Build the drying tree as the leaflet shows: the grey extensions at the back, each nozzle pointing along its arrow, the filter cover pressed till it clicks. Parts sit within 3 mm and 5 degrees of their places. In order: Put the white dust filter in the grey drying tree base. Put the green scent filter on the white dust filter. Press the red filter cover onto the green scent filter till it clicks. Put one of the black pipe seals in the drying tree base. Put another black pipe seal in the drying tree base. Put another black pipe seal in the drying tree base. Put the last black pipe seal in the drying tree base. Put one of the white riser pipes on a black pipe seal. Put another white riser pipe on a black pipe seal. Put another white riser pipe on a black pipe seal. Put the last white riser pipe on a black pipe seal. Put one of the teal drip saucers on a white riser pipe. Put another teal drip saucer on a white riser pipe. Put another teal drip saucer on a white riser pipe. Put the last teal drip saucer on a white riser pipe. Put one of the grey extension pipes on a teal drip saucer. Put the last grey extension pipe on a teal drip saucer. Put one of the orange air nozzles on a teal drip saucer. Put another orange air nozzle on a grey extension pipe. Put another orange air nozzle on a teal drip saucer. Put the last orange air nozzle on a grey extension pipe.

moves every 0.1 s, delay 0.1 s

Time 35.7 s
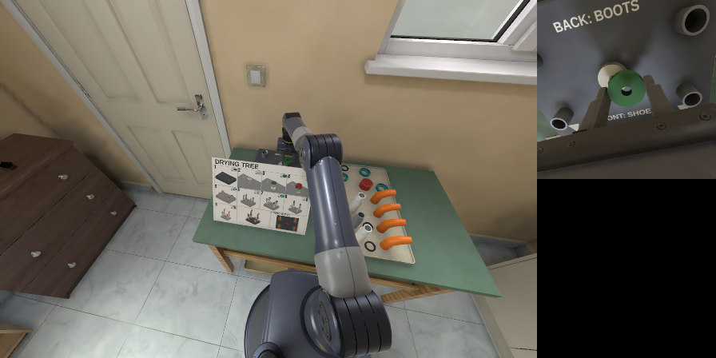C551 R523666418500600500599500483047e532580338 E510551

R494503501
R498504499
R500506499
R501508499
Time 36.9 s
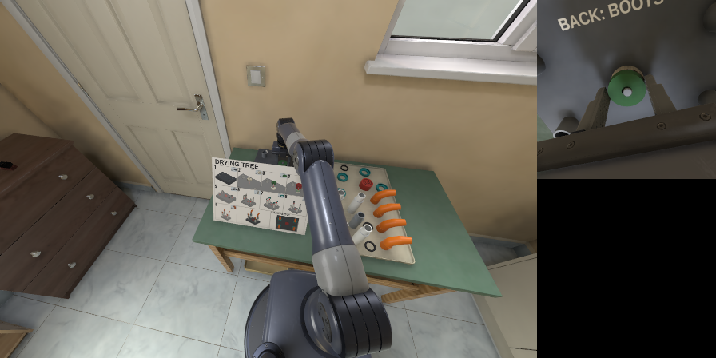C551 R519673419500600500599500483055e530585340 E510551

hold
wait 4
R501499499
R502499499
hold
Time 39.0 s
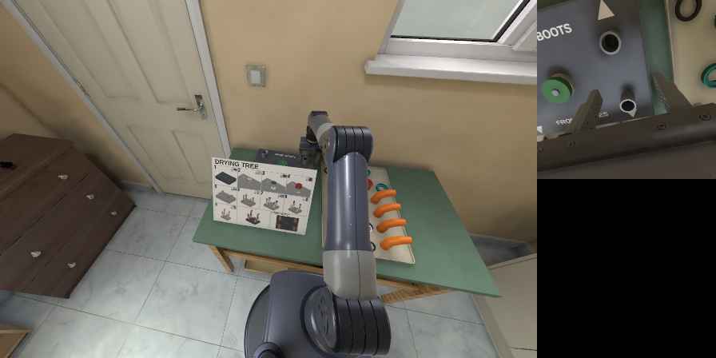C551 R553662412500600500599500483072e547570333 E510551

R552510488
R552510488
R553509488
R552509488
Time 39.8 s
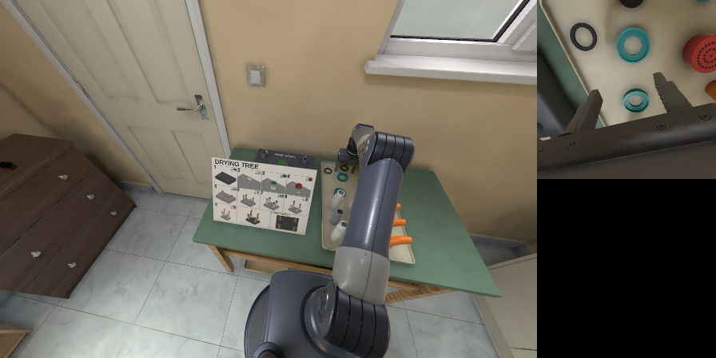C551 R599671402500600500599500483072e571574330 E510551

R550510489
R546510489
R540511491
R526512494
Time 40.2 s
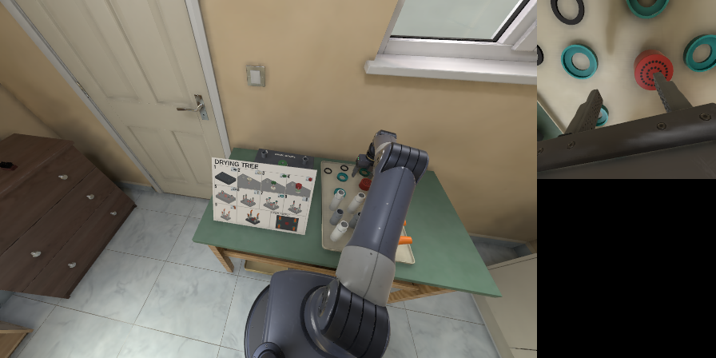C551 R621675397500600500599500483072e583582329 E510551

R514513496
R506507498
hold
R499499500
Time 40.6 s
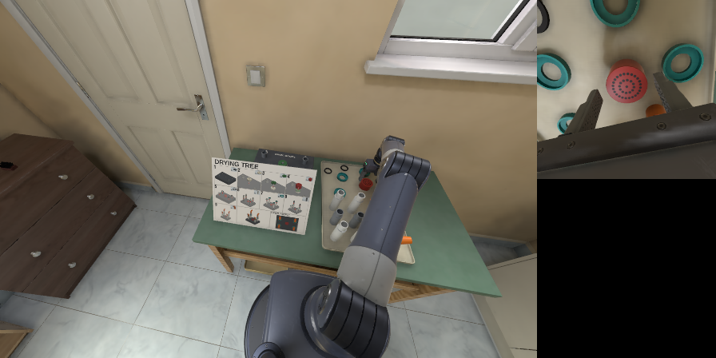C551 R629680395500600500599500483072e587588329 E510551

hold
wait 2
R499499499
hold
hold
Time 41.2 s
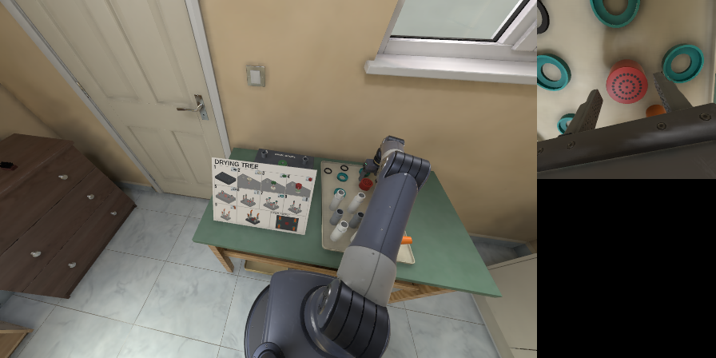C551 R628680395500600500599500483072e587588329 E510551

hold
R499501499
R499503497
R499504496
R500503498
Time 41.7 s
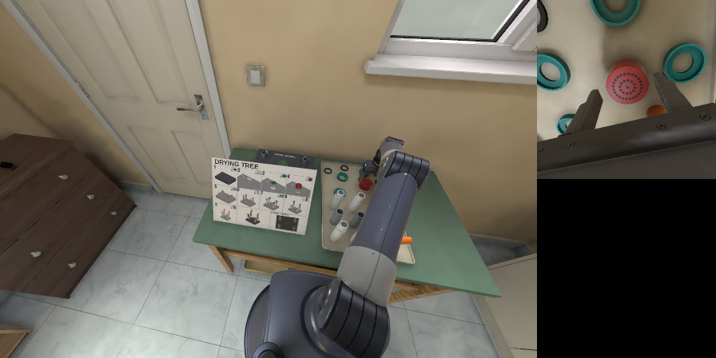C551 R628682394500600500599500483072e587588329 E510551

R500504499
R500505499
R500505499
R499505500
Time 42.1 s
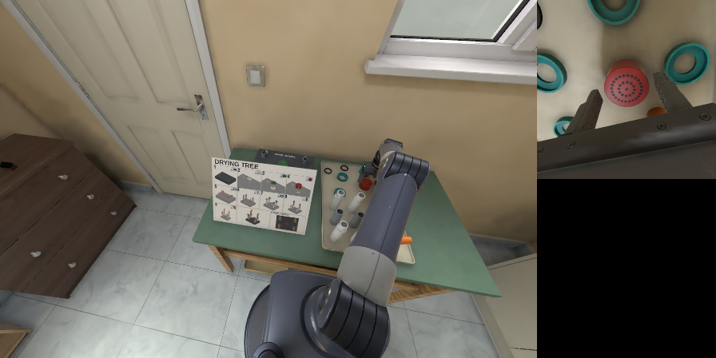C551 R628684394500600500599500483072e587588329 E510551

R499505500
R500504499
R500502499
hold
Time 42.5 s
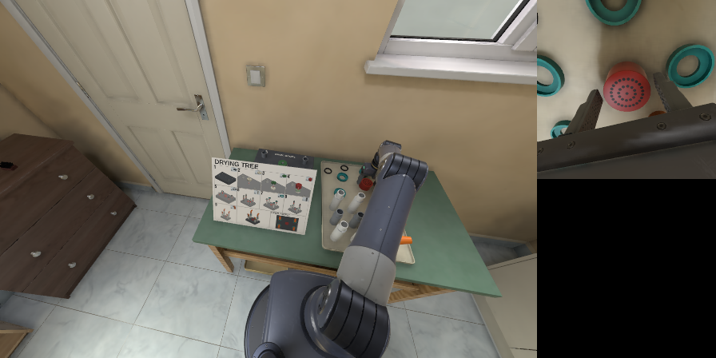C551 R628686394500600500599500483072e587590329 E510551

R499500499500500500460
R500499499500500500460
R500499499500500500460
R500499499500500500460
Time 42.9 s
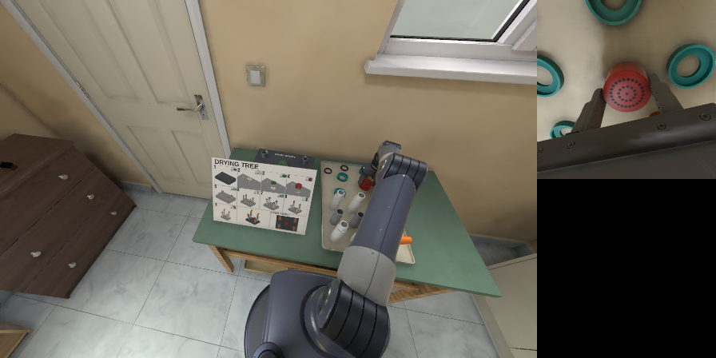C551 R628686394500600500599500483058e587590329 E510551

R499499499500500500490
R500499499500500500490
R500499500500500500490
hold
R499499499
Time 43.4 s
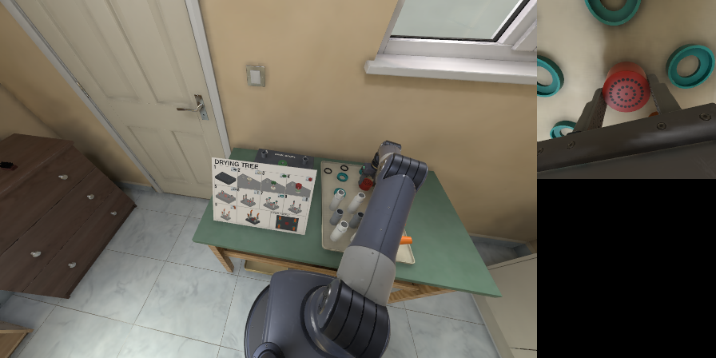C551 R628686394500600500599500483057e588590329 E510551

hold
hold
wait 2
R499489499
R495478500
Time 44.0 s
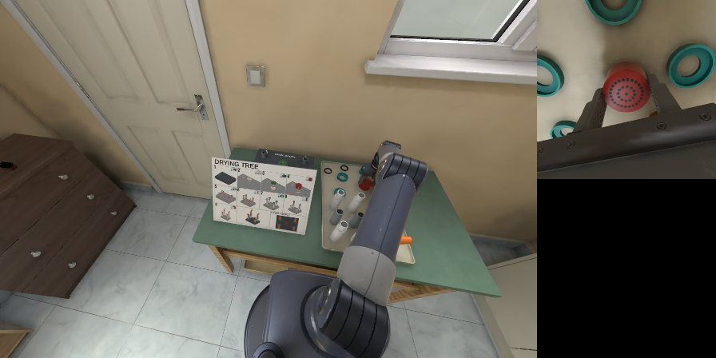C551 R628686394500600500599500483057e587590329 E510551

R483471503
R470471506
R459475509
R452481511
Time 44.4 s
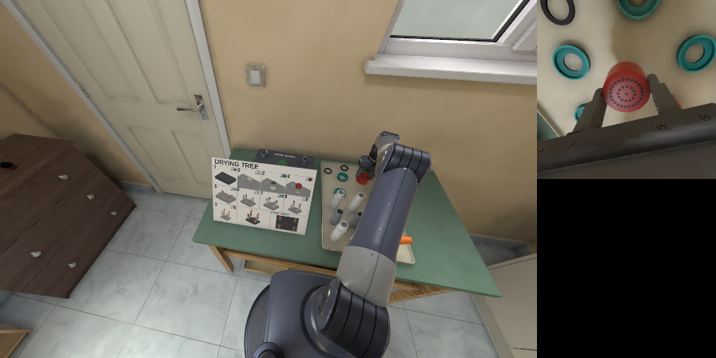C551 R619674396500600500599500483057e583581328 E510551

R450487511
R448489511
R448489511
R449489511
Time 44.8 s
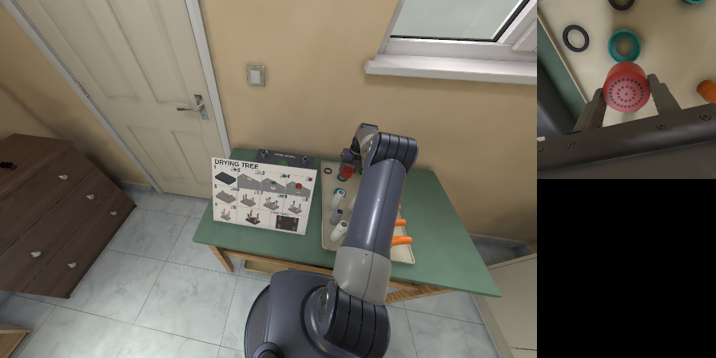C551 R597669402500600500599500483057e571573330 E510551

R448490511
R449490511
R450490511
R449490512
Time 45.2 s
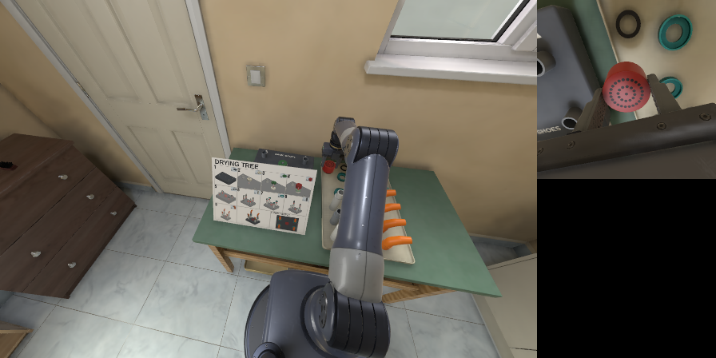C551 R574664407500600499599500483057e559570332 E510551

R449490512
R449490511
R449489511
R450490511
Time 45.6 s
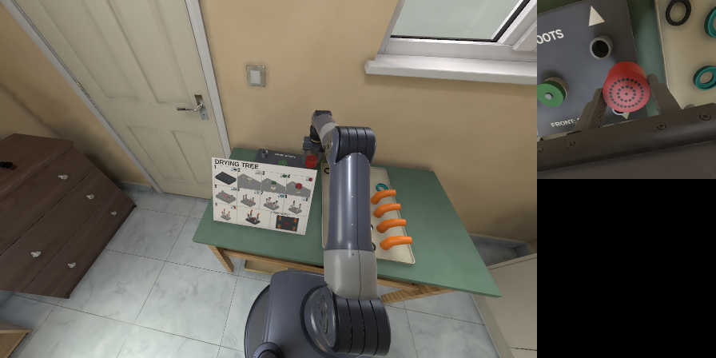C551 R551660413500600499599500483057e548570334 E510551

R455493510
R459496509
R473501506
R485507502
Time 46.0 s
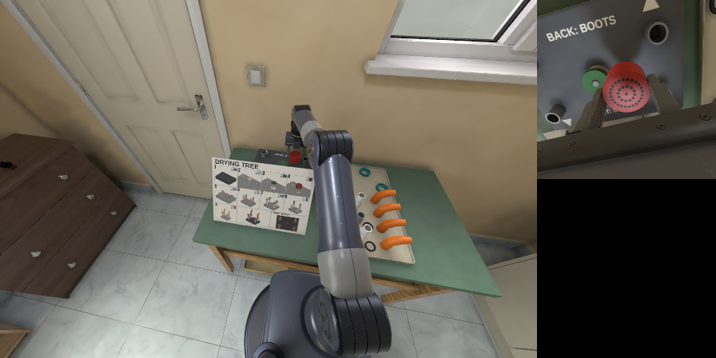C551 R532658418500600499599500483057e538575336 E510551

R495505501
hold
R501499499
hold
hold
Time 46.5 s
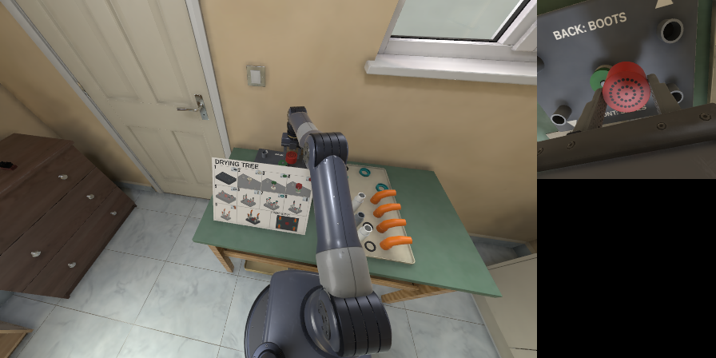C551 R530660418500600500599500483057e536577337 E510551

hold
hold
R502499498
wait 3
R493500500
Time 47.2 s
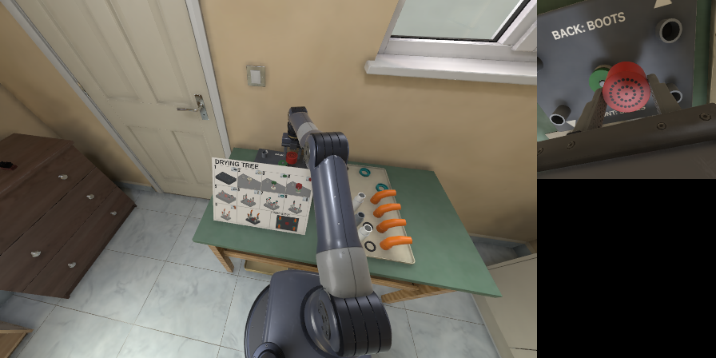C551 R530660418500600500599500483057e536577337 E510551

R485502500
R481504500
R481504500
R484505500
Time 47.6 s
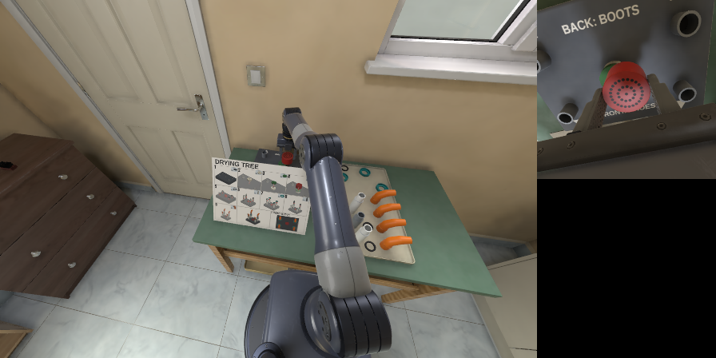C551 R524661419500600500599500483057e533578337 E510551

R490505499
R496504499501500501500
R499504499
R501507499
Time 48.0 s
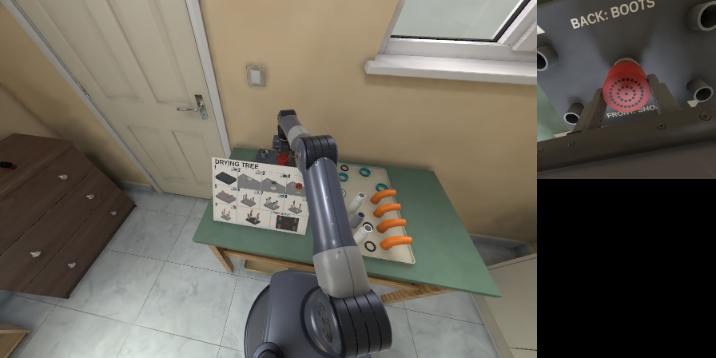C551 R520664419500600500599500483057e531580338 E510551

R501510499
R501513499
R500516499
R500515499
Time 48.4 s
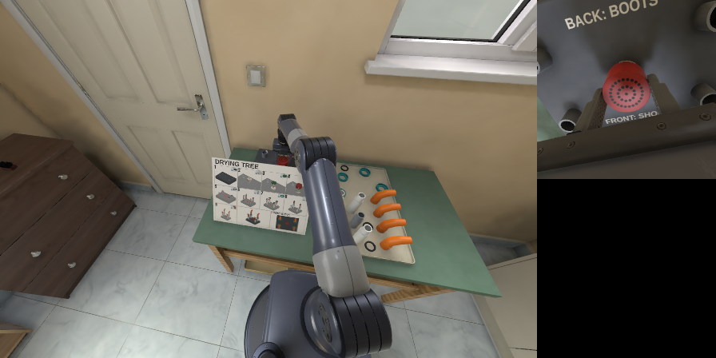C551 R520669419500600500599500483057e531582339 E510551

R501509500
R501504499
hold
hold
R501499499
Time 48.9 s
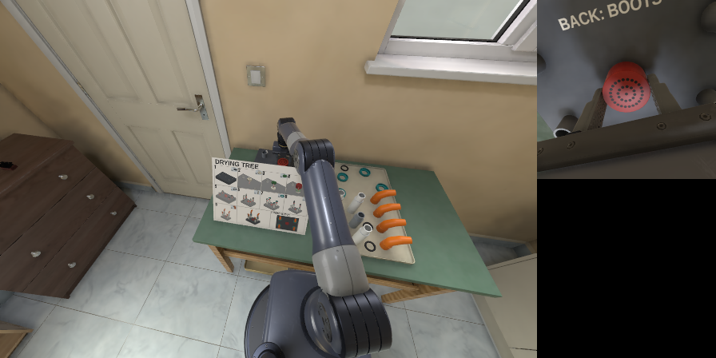C551 R520673419500600500599500483057e530585340 E510551

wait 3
R501499499500500500514
R501499499500500500513
hold
R500499499
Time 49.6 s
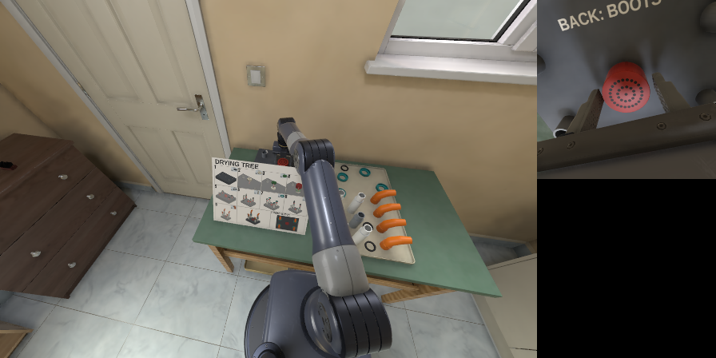C551 R520673419500600500599500483070e530585339 E510551

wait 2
R501489498
R501479498500500500488
R505472499501499500500
R510471500501497500500
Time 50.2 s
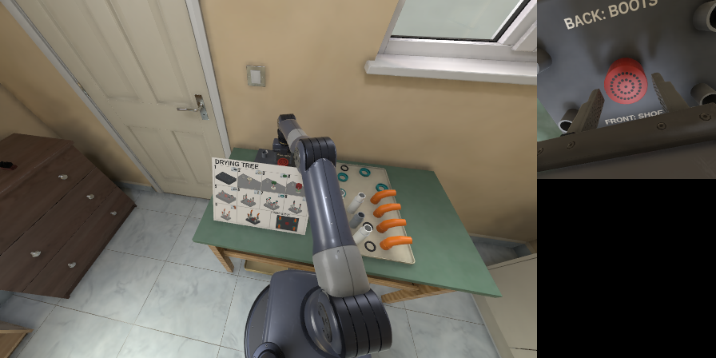C551 R520667419500600500599500483063e530582339 E510551

R520476500502492500500
R530484501505488500500
R540495502507482500500
R547502503509477500500
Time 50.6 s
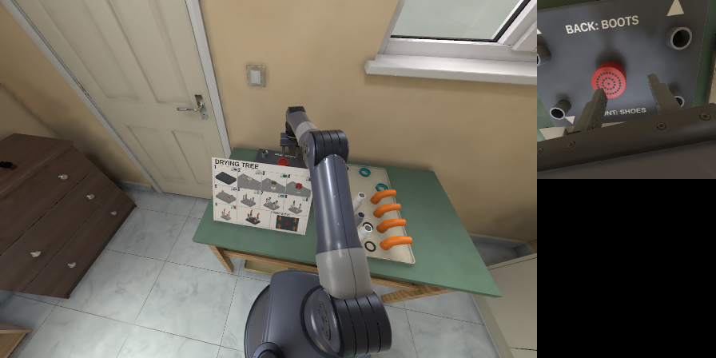C551 R530658419500600506600501497058e535575336 E510551

R548509503510474501500
R546512503510473502500
R542514503510473504500
R541515503510472505500
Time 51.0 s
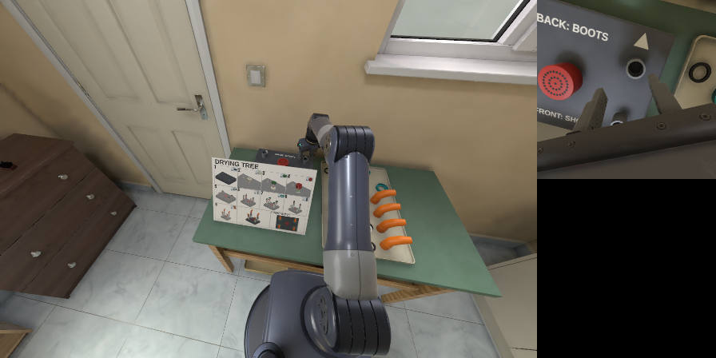C551 R550663421492598519593501536058e547570333 E510551

R542516502509472505500
R541517502508472506500
R542519501508472507500
R542522500507473507500
